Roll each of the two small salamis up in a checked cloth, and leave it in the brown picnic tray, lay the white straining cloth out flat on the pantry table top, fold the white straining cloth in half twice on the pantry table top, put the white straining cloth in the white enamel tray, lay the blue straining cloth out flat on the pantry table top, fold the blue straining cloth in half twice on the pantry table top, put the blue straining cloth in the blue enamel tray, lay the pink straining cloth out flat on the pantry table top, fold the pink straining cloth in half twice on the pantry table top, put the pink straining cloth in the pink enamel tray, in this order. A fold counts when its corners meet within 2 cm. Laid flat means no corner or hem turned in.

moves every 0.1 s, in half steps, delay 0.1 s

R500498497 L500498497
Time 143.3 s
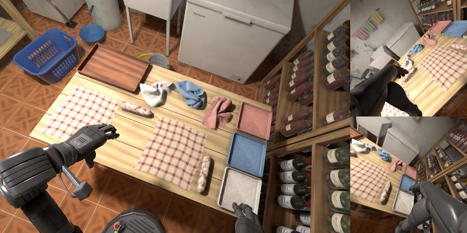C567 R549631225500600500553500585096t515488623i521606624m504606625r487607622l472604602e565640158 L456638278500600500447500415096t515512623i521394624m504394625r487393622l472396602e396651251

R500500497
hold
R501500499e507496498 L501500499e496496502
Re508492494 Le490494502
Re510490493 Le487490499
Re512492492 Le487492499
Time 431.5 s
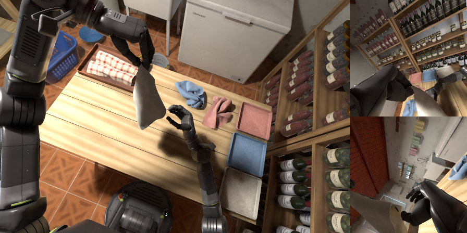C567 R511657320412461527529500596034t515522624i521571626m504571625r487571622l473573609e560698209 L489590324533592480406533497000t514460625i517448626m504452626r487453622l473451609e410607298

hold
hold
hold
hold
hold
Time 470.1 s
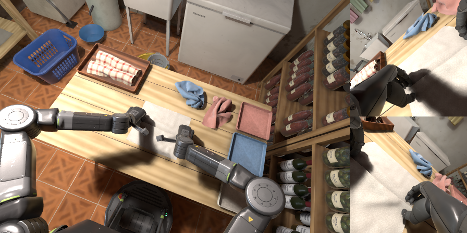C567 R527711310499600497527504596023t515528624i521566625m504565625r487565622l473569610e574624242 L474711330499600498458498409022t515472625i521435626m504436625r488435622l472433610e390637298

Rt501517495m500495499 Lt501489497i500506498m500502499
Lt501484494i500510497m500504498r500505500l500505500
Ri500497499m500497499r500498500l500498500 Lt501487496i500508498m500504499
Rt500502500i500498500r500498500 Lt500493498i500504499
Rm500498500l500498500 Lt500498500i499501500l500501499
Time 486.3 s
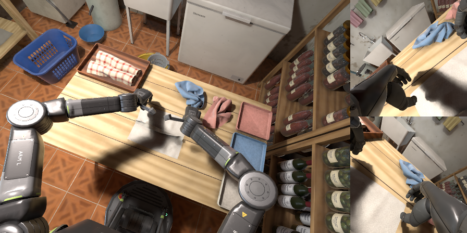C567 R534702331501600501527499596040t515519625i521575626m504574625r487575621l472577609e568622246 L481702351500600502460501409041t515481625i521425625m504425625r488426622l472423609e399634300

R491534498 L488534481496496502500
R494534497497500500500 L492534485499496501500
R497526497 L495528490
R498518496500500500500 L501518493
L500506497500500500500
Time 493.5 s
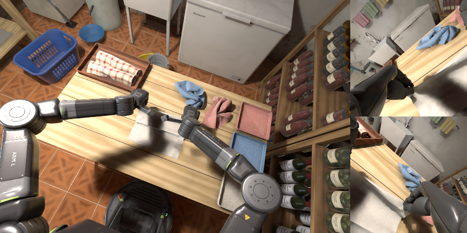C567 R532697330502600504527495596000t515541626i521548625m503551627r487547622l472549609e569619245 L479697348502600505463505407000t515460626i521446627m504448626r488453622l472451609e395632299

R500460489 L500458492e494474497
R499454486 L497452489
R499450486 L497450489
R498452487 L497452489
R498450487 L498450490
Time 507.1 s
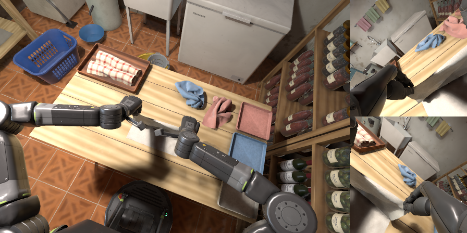C567 R527681311502600505529495596000t515541626i521548625m503551627r487547622l472549609e576607235 L474681330502600505461506408000t515460626i521446627m504448626r488453622l472451609e385623295

R513498539e486502515 L512496543
R514496543e486504515 L512494546
R516498542 L512498543
R514504540 L512502541503500500500
R513512536504500498500 L510512536
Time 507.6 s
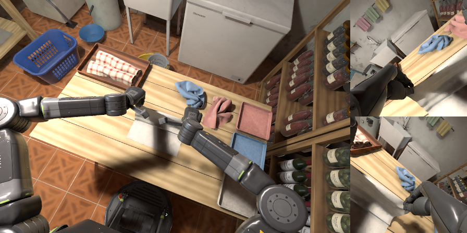C567 R530681322502600504529495596000t515541626i521548625m503551627r487547622l472549609e573608238 L477681342502600505460505408000t515460626i521446627m504448626r488453622l472451609e389624297

R513522533 L510522534504500498500
R513530531507500498500 L511528532507500498500
R513532531507500498500 L513532531508500497500e519514506
R514532529507500498500 L513532531e517514505
R513530531507500498500 L513530531506500497500
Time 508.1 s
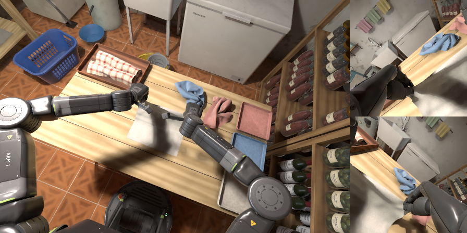C567 R533688331503600508528491595000t515541626i521548625m503551627r487547622l472549609e570614243 L480688351503600509460510409000t515460626i521446627m504448626r488453622l472451609e394627299

R511532526508502497500 L510530528508500497500
R506526511511502497500 L503526514511500497500
R500518492515500495500e503510500 L495518493514500494500
R493508469520500494500e515506489 L489510471518500492500e471520493
R485504454522500493500e524510486 L485504454522500491500e461518489
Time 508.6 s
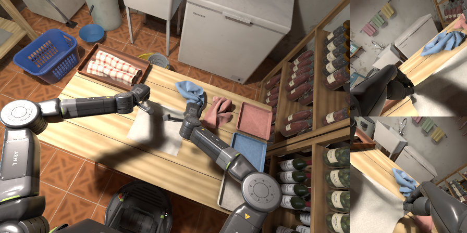C567 R535695335506598518528481594000t515541626i521548625m503551627r487547622l472549609e569619245 L481695355507598518461519410000t515460626i521446627m504448626r488453622l472451609e395633299

R482500448525500493500 L482498448525500491500
R484506447522500493500 L481506447522500491500
R484504450520500494500 L482504451519500491500
R482506451515500495500 L482506451515500492500
R482508451514500497500e507514495 L482506451513500495500
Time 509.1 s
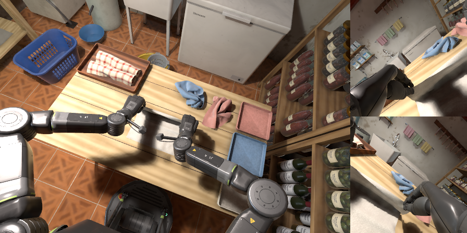C567 R531696323512592536527462588000t515541626i521548625m503551627r487547622l472549609e575624241 L477696343515592536463539416000t515460626i521446627m504448626r488453622l472451609e385639296

R484508450511500497500 L482506451511500497500
R484506450511500497500 L482506451511500497500
R485508451511500497500 L481508453510500495500
R487506461508500497500 L486506462507500495500e484512491
R492502473506500497500 L491504475506500497500e493504496
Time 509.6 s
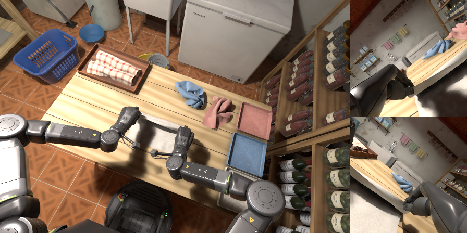C567 R526698311514588546525452584000t515541626i521548625m503551627r487547622l472549609e577628240 L472698332519587545465548420000t515460626i521446627m504448626r488453622l472451609e379645292

L497500486e499502499
hold
R501498499
hold
hold
hold
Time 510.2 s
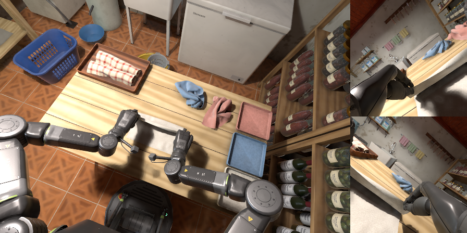C567 R526698309515587547525450583000t515541626i521548625m503551627r487547622l472549609e577630240 L472698329520587546465550421000t515460626i521446627m504448626r488453622l472451609e378646291

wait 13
R498502487503500500500 L497500489503500500500
R495504479e499506501 L494504480504500498500
R490508469504500498500e496510504 L489508471504500498500
R489510465507500498500e492518506 L489510465506500497500
R487512461507500498500e496520504 L487510461507500498500
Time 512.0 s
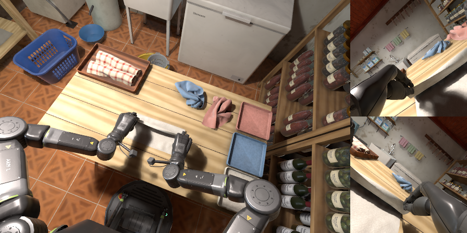C567 R524699305515586550524448582000t515541626i521548625m503551627r487547622l472549609e576631240 L470699326520585548466552422000t515460626i521446627m504448626r488453622l472451609e377647291

R487514461507500498500 L487512461507500498500
R489516465e499538499 L489516465506500497500
R490518466504500498500e501548493 L490520466
R492520468e498546493 L492522468503500500500
R490522469503500500500e500546492 L490522469503500500500
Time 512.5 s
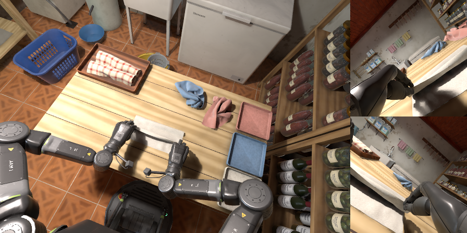C567 R521703298516583553524444580000t515541626i521548625m503551627r487547622l472549609e576639240 L468703318522583552467556424000t515460626i521446627m504448626r488453622l472451609e375652288

R492518476e501542490 L492518476
R496512483e504534487 L495512485
R500506492501500499500 L498504490
hold
hold
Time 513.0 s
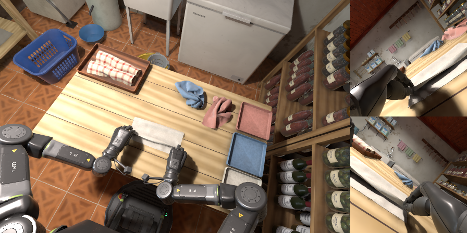C567 R520707293517582555523443579000t515541626i521548625m503551627r487547622l472549609e577648238 L466707313522582553467557425000t515460626i521446627m504448626r488453622l472451609e374655287

hold
L500498500
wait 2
Rt502519493i499492497m501493497r500502500l500502500 Lt502480492i500512495m500505497r500498500l500498501
R500496497t501505497i500505501m500503498r500508500l499509501 Lt501494497i500501498m500496499r499492500l498491501
Rt500491499i501514501m500511498r499521502l499516501 Lt500508498i500490499m500488499r499480502l499485501
Rt500486499i501516500m501511498r500514500l500517500 Lt500512499i499488499m501487500r500486500l500485500
Rt501485500i500515500m501513500r501508499l501511499 Lt500515499i500488499m500489500r501492499
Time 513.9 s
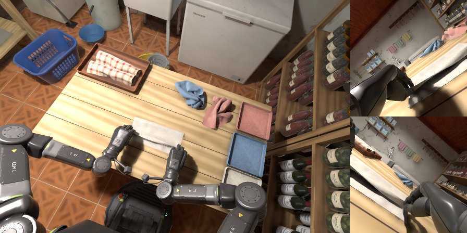C567 R519707292517582555523443579000t514541625i521550625m503553626r487551622l471554610e576648238 L466707313522582553467557425000t515460625i521445626m504445625r487448622l472446610e374655287

Rt500491500i499509500m500507501r501504499l501506499 Lt500508500i500494500m500495500r501496498l501493499
Rt500497500i499503500 Li500498500
hold
Li500501500
hold
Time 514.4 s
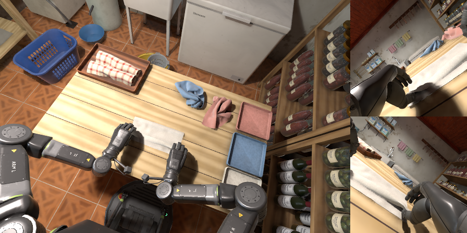C567 R519707292517582555523443579025t515527624i521566626m504567626r488566622l472569609e576648238 L466707313522582553467557425025t515473624i521433625m504433625r488434621l472431609e374655287

L500498497
hold
R500498497
L500498497
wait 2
R500498497t500501500m500499500 L500496497t500501500i500498500m500499500r500498500l500499500
R498492490499500501500t500495500i500505500m500505500r500505500l500505500 L498492490t500506500i500494500m500494500r500494500l500494500
R496486483496500502500t500494500i500506500r500506500l500506500 L495486485496500502500
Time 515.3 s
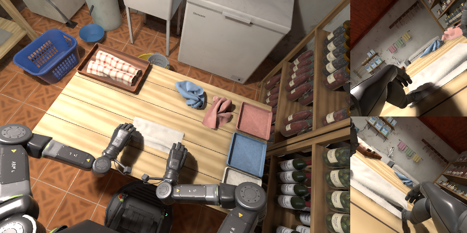C567 R519707292517582555523443579024t515527625i521566626m504567626r488567622l472569609e576648238 L466707312522582553467557425025t515473624i521434625m504433625r488433621l472431609e374655287

R496478480492500503500 L494478480492500503500l500496500
R494470480486500503500 L494470480487500505500
R495462485482500505500 L495464485485500508500
R497458489480502506500e511458497 L497460489481500509500e498460509
R498458490480502506500e511454497 L500456492481500509500
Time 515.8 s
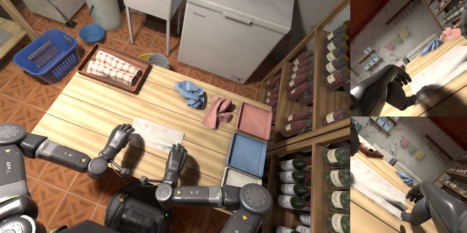C567 R518702288515587547525451584036t515521624i521572626m504572626r488573622l472575609e579644237 L464702308520587546465550421036t515479624i521428625m504427625r488427621l473425609e372652287

R497460492480500506500 L500458492481500509500
R498468493485498505500 L500466492485500508500
R500478494489500503500 L500478492490500505500
L500488494
R499494499
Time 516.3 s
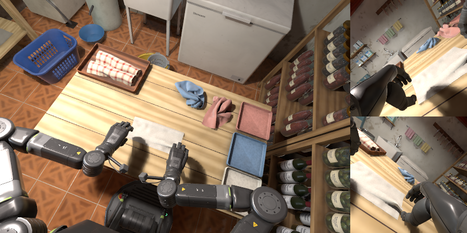C567 R517694286510594533527465590036t515521624i521572626m504572626r488573622l472575609e581635235 L463694306513594533462535414036t515479624i521428625m504427625r488427621l473425609e372643288

hold
L501498499500500500500
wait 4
R501498499
L501498499
hold
R501500499
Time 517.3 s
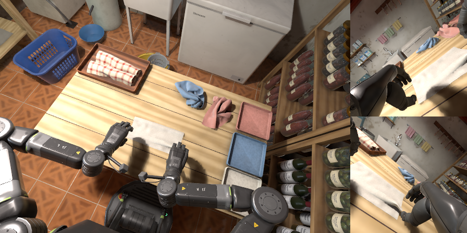C567 R517693286510594533527466590036t515521624i521572626m504572626r488573622l472575609e581635236 L463693306513594532462535414036t515479624i521428625m504427625r488427621l473425609e372643288

hold
hold
R500500506492500503500t500496500i500505500m500505500r500505500l500504500 L494494500499504501500
R498502514480500506500t500490500i500510500m500510500r500510500l501509500 L486490503497506500500
R492502523472502510500t500489500i500511500m500512500r500511500l501511500 L478488507496510502500
R488504527466504510500 L472488507496512502500
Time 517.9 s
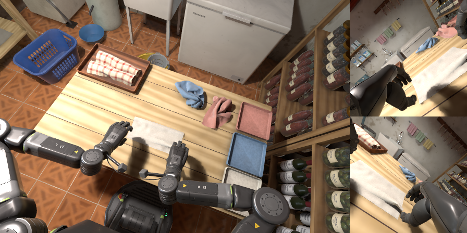C567 R517694287508596526528472592044t515518625i521577626m504576626r488577622l472579609e581634235 L462692306514594531460534415036t515479624i521428625m504427625r488427621l473425609e369641287

R488504530465504511500l500503500e485478516 L471486508496514502500
R490504529464504513500l500501500 L471486508494512503500
R491504530464502513500 L472488507494512503500
R491506530464502513500 L473488505496514504500
R491510527467504513500 L469488507496516504500
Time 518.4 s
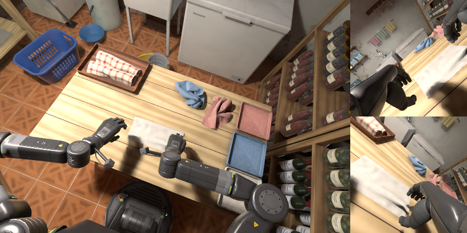C567 R514696294499600495532505595059t515510624i521584626m504585626r488584622l473587609e577630239 L455690308514596525450529418036t515479624i521428625m504427625r488427621l473425609e357636278

R491514522472504510500 L464488510494518503500
R496522513483502506500 L451490512493526505500
R499530504 L442492512493532507500
R501536499 L437492512493536507500
R501534499e497510503 L440492512495536506500
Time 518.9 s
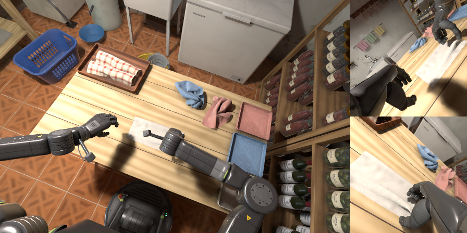C567 R511701298491596475533527591060t515510624i521584626m504585626r488584622l473587609e573633243 L443688311514598517434522428036t515479624i521428625m504427625r488427621l473425609e346633263

R503526497500500500500e499508501 L452492510496530504500
R501516499 L469494507497522503500
R501508499 L487494502
hold
hold
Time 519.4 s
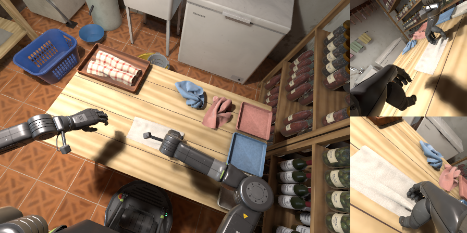C567 R511707298491596475533526591060t515510624i521584626m504585626r488584622l473587609e572636244 L433687314514598511419518444036t515479624i521428625m504427625r488427621l473425609e341633254

hold
R501498493
R500500489
R498500485
R496500483
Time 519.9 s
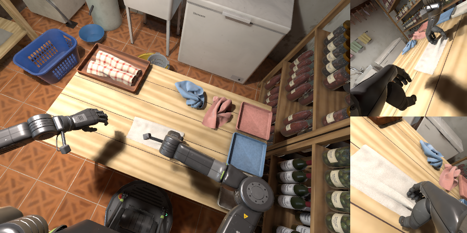C567 R511707297491596475533526591060t515510624i521584626m504585626r488584622l473587609e573636243 L433687314514598511419517444036t515479624i521428625m504427625r488427621l473425609e341633254

R496500483
R495500482
R494498480
R494498480
R491496483
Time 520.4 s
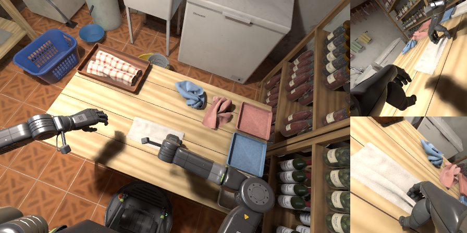C567 R510708293491597475533526591060t515510624i521584626m504585626r488584622l473587609e573637243 L433687314514598511419517444036t515479624i521428625m504427625r488427621l473425609e341633254

R491496486
R488494486
R488494486
R487494488
R485496489
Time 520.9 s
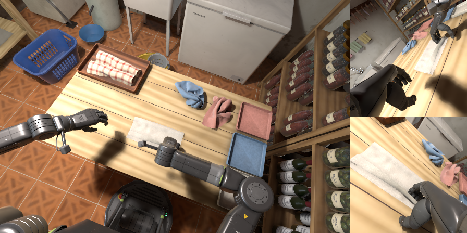C567 R507707289491597475533526591060t515510624i521584626m504585626r488584622l473587609e573637243 L433687314514598511419517444036t515479624i521428625m504427625r488427621l473425609e341633254

R485496489
R485496489
R487496491
R484498491
R484500494e488494510
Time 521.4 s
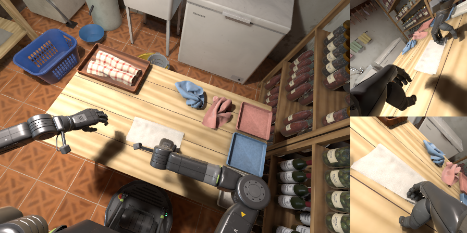C567 R503706287491596475533526591060t515510624i521584626m504585626r488584622l473587609e571637245 L433687314514598511419517444036t515479624i521428625m504427625r488427621l473425609e341633254

R483500495
R484498496
R483498495
R484500496
R484500496
